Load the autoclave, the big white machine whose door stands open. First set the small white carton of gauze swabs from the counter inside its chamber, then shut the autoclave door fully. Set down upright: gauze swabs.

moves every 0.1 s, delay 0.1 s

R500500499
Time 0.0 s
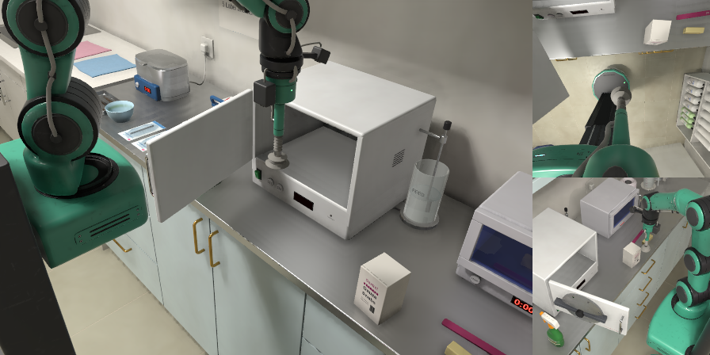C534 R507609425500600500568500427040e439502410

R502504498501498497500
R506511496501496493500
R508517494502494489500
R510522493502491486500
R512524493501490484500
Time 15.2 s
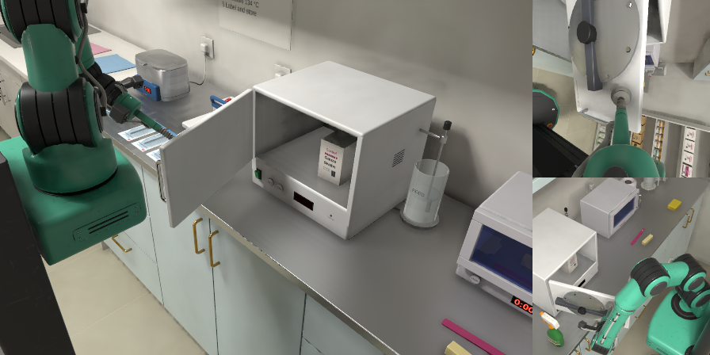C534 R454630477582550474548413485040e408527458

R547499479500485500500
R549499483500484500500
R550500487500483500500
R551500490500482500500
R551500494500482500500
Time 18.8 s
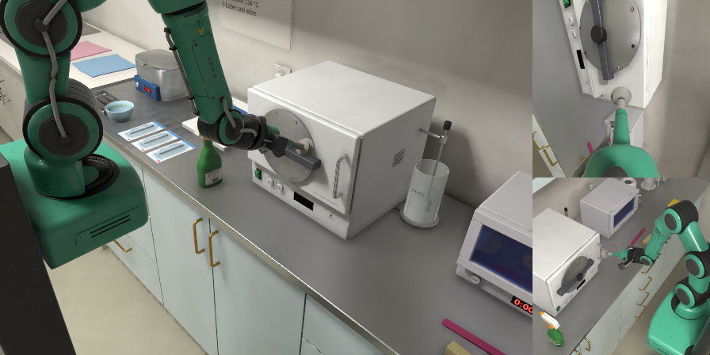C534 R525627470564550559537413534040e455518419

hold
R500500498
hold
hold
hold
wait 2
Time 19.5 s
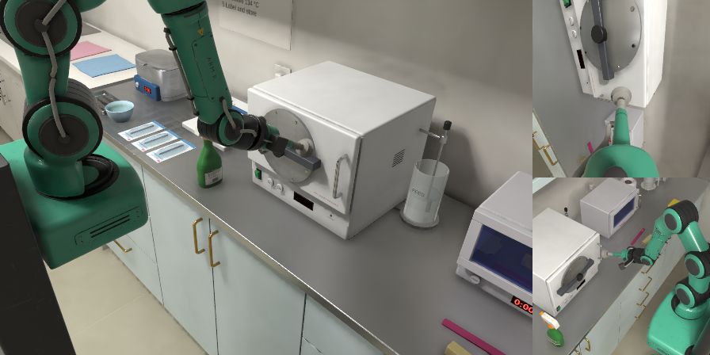C534 R525627470564550559537413534040e456518419

hold
hold
hold
hold
hold
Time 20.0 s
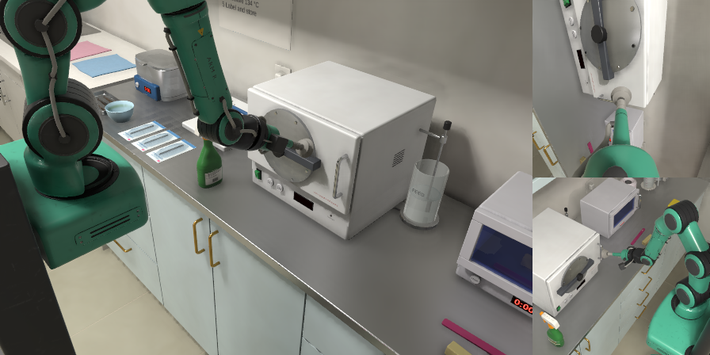C534 R525627470564550559537413534040e456518419

done
